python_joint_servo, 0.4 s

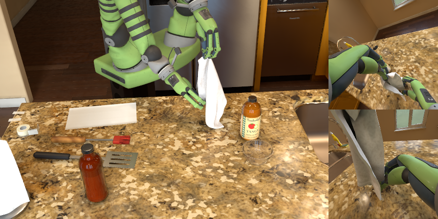R joints -12 16 -29 134 155 25 -124, 601 -283 88, 40 54 -74, 81 -59 0, 28, tips 15 20 147, 23 63 144, 6 62 143. L joints -52 61 -2 40 -37 67 45, 632 -292 291, 0 1 -100, -98 18 0, 2, tips 13 -32 146, 23 -47 143, 6 -50 144. Torso joints 499. Camera 1411 -1212 878, -61 56 -56, 70 71 -6
right.servo_j([-0.211, 0.284, -0.509, 2.330, 2.711, 0.437, -2.158])
right.gripper.move(0.028)
right.move_thumb(0.015, 0.020, 0.147)
right.move_index(0.023, 0.063, 0.144)
right.move_middle(0.006, 0.062, 0.143)
left.servo_j([-0.899, 1.057, -0.035, 0.706, -0.638, 1.169, 0.785])
left.gripper.move(0.002)
left.move_thumb(0.013, -0.032, 0.146)
left.move_index(0.023, -0.047, 0.143)
left.move_middle(0.006, -0.050, 0.144)
torso.move(0.499)

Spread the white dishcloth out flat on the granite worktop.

right.servo_j([-0.213, 0.284, -0.511, 2.332, 2.713, 0.438, -2.160])
right.gripper.move(0.023)
right.move_thumb(0.015, 0.024, 0.147)
right.move_index(0.023, 0.060, 0.144)
right.move_middle(0.006, 0.059, 0.143)
left.gripper.move(0.000)
left.move_thumb(0.015, -0.047, 0.145)
left.move_index(0.021, -0.041, 0.140)
left.move_middle(0.006, -0.045, 0.141)
